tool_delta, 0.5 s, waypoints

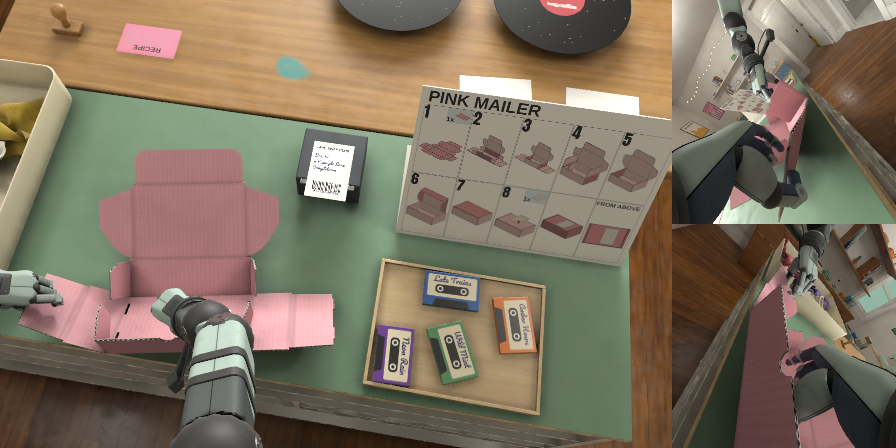R -248 1009 240, 2 100 -2, -80 3 60, 60, tips 13 -10 103, 13 89 104, 5 37 62, -8 34 55. L -474 1013 274, 26 97 2, -96 26 -6, 18, tips 14 -18 91, 14 -61 92, 5 -36 62, -8 -34 56. Base. Camera 1100, 1 92 38, 100 -1 0

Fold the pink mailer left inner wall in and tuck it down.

R522475504502501536501t500500500i500500500m500500500r500500500 L500500501500500500499t500500500i500500500m500500500r501500500 B500500500
